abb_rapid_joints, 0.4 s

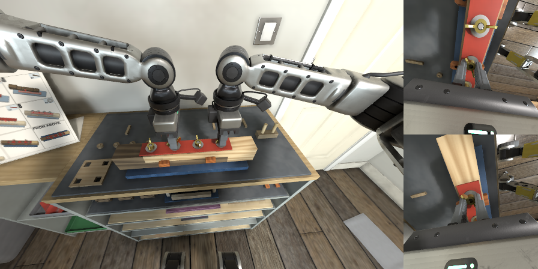R joints 87 26 -81 105 89 -98 -16, 403 -62 119, 0 0 -100, -100 -7 0, 18. L joints 113 29 -111 110 106 -75 -11, 392 82 119, 0 0 -100, -100 -7 0, 18. Torso joints 404. Base. Head 0 45. Camera 121 0 420, 71 0 -71, 0 -100 0
T_ROB_R: MoveAbsJ [87.3,26.4,-81.2,105.0,89.4,-97.9,-15.6], vmax, fine, tool0;
T_ROB_R: g_MoveTo 18.4;
T_ROB_L: MoveAbsJ [113.3,28.6,-111.2,109.9,106.3,-74.5,-10.8], vmax, fine, tool0;
T_ROB_L: g_MoveTo 18.3;
Set_torso [404.4];
Set_base [0.0,0.0,0.0];
Set_head [-0.1,45.0];

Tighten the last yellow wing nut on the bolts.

T_ROB_R: MoveAbsJ [87.5,26.4,-81.6,104.9,89.5,-97.6,40.2], vmax, fine, tool0;
T_ROB_R: g_MoveTo 0.8;
T_ROB_L: MoveAbsJ [109.3,29.5,-106.8,109.7,103.5,-78.2,-65.8], vmax, fine, tool0;
T_ROB_L: g_MoveTo 9.8;
Set_torso [405.4];
